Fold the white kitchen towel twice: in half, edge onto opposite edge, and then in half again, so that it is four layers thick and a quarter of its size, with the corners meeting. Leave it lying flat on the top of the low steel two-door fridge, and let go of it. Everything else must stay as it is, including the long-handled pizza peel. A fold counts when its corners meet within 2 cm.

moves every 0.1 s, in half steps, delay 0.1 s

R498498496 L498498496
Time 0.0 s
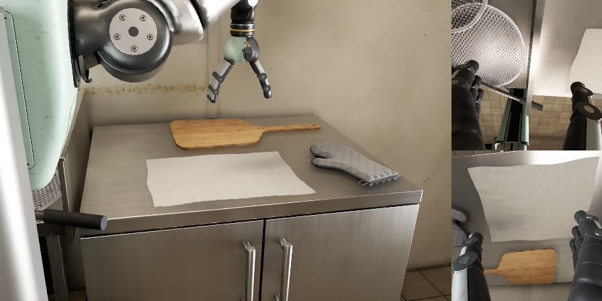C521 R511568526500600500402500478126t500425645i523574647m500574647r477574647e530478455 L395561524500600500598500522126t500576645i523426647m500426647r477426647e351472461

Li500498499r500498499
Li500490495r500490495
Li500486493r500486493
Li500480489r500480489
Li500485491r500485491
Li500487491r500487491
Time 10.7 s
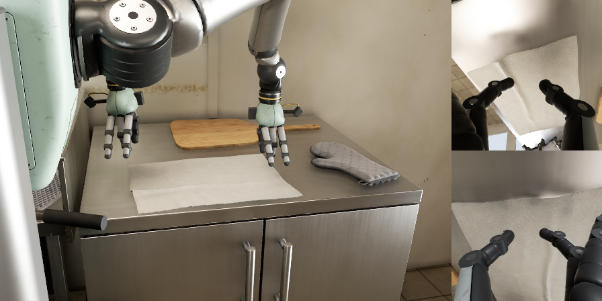C521 R533613537499600502525502403036t500472645i523597634m500526646r477602629e525495473 L442603516513599505505495600036t500527645i523398629m500474646r477398629e371513474

R520510505 L508550494498466493500
R517510505 L507546495498468493500
R512508505i500504497 L504536496498474496500
R507504501 L503526497497482497500
L501512496499492499500
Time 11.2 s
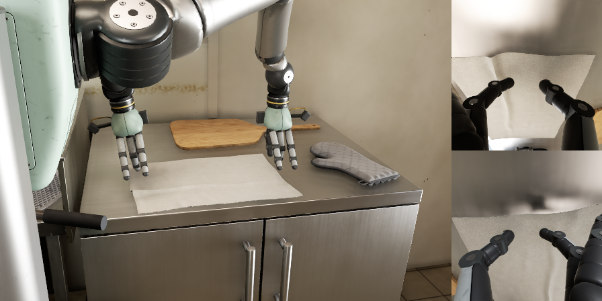C521 R537616540500600502525502403036t500472645i523598633m500526646r477602629e524499475 L444616515515599506477497597036t500527645i523398629m500474646r477398629e372522474

Ri500504496
hold
Ri500504497
Ri500502498
Ri500504497
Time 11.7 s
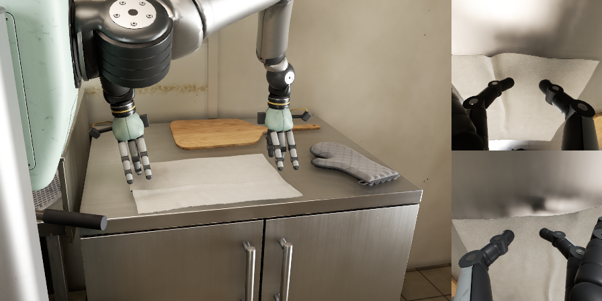C521 R538616540500600502525502403036t500472645i523601631m500526646r477602629e524499475 L444617515516599506475498597036t500527645i523398629m500474646r477398629e372523474

R497506494500498500500 L497508489500498503500
R492518488500496500500i500501499 L496522472500496506500
R491530483500496500500 L497534468499496507500
R492538488i500501499 L497540476e517536496
R495536493 L498538487499498501500e511546494
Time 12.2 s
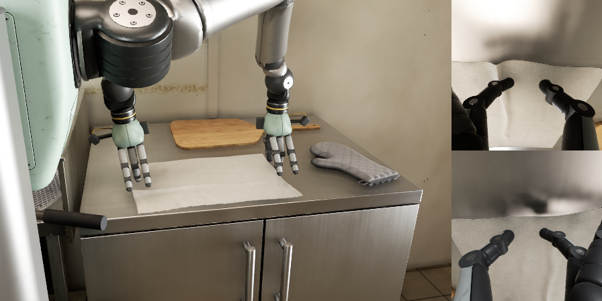C521 R537622538499600502527502404036t500472645i523601631m500526646r477602629e525502476 L444622511511599506473498596036t500527645i523398629m500474646r477398629e373527474

R498526496 L497530494e508542494
R499512499 L497516497e510524495
R498510496m500500501 L497508497501500501500e507512495
hold
hold
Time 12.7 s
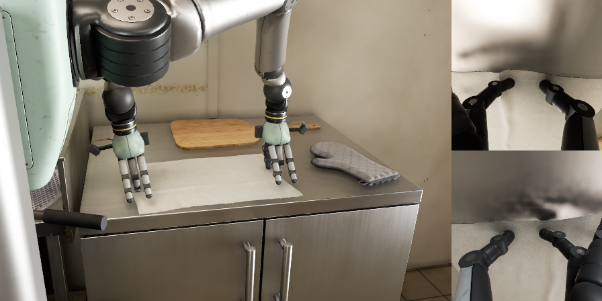C521 R536626538500600503527503404035t500473645i523601631m500525646r477602629e524504477 L444627509511599505472498596035t500528645i523398629m500475645r477398629e374533473

Rt500502500 L497508500t500498500m500499502
Rt500505500m500497501 L497510500t500495500m500502501
hold
Rm500497501 Lt500495500m500503501
Rt500504500m500497501 Lt500495500m500503501
Rt500504500 Lt500495500
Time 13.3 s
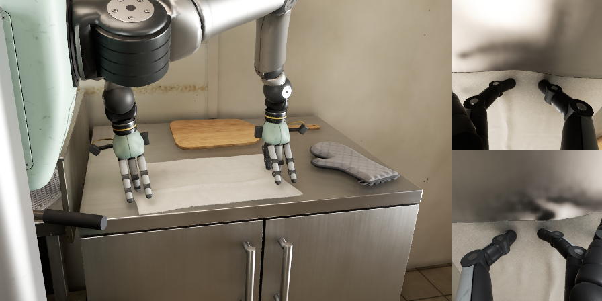C521 R536626538499600503527503404028t500477645i523601631m500522645r477602629e524504477 L444627510511599506472498596030t500525645i523398629m500477645r477398629e374533473

Rm500498501 Lt500495500m500502501
Rt500504500m500498501 Lt500494500m500502501
Rm500498501 Lm500502501
Rt500503501m500498502 Lt500494499m500503501
Rt500503501m500498502 Lt500494499
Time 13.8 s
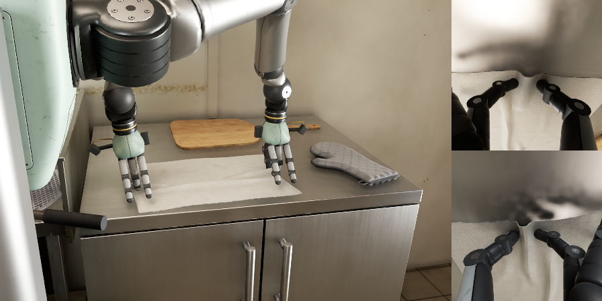C521 R536626538499600503527503404018t500481644i523601631m500517645r477602629e524504477 L444627510511599507472497596024t500523645i523398629m500481646r477398629e374533473

Rt500503501m500498501 Lt500494499m500503501
Rt500504501m500497501 Lm500502501
Rt500504501m500497501 Lt500495500m500502501
Rt500504500m500497501 Lt500495500m500502501
Rt500504500m500497501 Lt500495500m500503501
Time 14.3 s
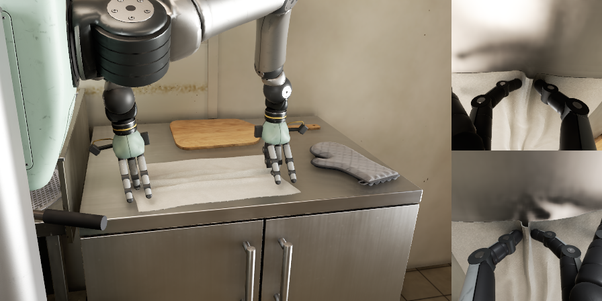C521 R536625538499600503527503404008t500486645i523601631m500512646r477602629e524504477 L444627510511599507472497596016t500520645i523398629m500486646r477398629e374533473

Rt500504501m500497501 Lt500494500m500503501
Rm500497501 Lm500503501
Rt500501501m500497501 Lt500494500m500503501
Rt500498500m500496500 Lt500493499m500504500
Rt500502499m500498499 Lm500504500
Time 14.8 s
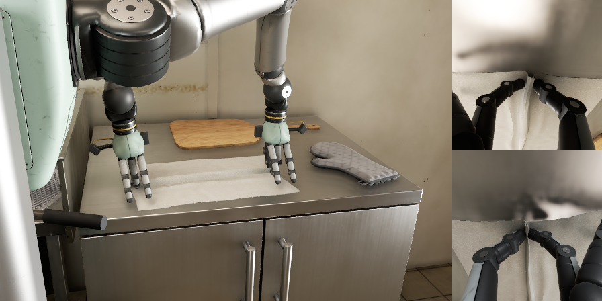C521 R536625538499600503527503404001t500490645i523601631m500508647r477602629e524504477 L443627510511599507472496596008t500517646i523398629m500491646r477398629e374532473

Rt500505498i500500499m500494497r500498502 Lt500493499m500504500
Rt500509497i500497503m500490495r500494505 Lm500504500
Rt500510497i500494505m500488495 Lm500504500
Ri500493505r500494505 Lt500493499m500502500
Ri500493505r500494505 Lt500497499
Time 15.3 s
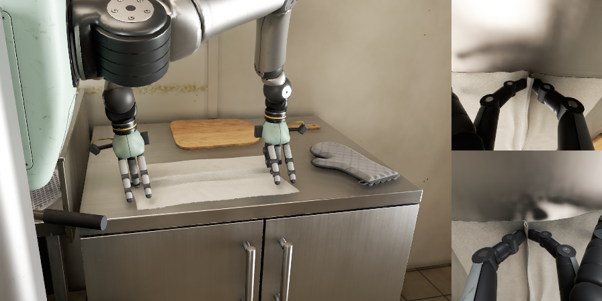C521 R536625538499600503527503404000t500490644i523597634m500508646r477598633e524504477 L443627510510599507472496596003t500515646i523398629m500495647r477398629e374532473

Ri500494504r500493505 Lt500493497i500502502m500507497r500502502
Ri500493504r500493505 Lt500490496i500505504m500512495r500505504
Ri500493504r500493504 Lt500488496i500506505m500514494r500506505
Ri500494504r500493504 Li500506505m500513494r500506505
Ri500494503r500494504 Li500506505r500506505
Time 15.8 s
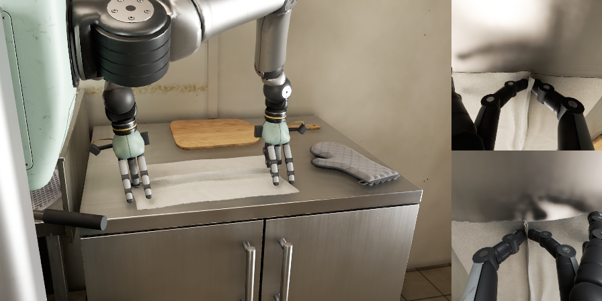C521 R536625538499600503527503404000t500490645i523586641m500508646r477588640e524504477 L444627510511599507472497596000t500514645i523402633m500496646r477402633e374533473

Rr500494503 L500512494i500507505r500507505
Ri500498501 Lt500490496i500507504r500507504
Ri500497501r500498501 Li500507504r500507504
Ri500497501r500497501 Li500507504r500507504
Li500507504r500507504
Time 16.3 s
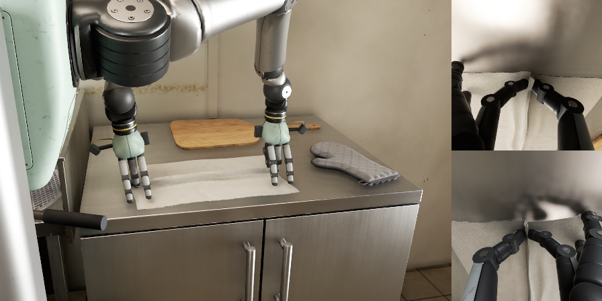C521 R536625538499600503527503404000t500490645i523580644m500508646r477581644e524504477 L444627510511599507472497596000t500514645i523412640m500496646r477412640e374533473

Li500507504r500507504
Rr500498501 Li500507503r500507503
Li500505503r500505503
Rr500499500
hold
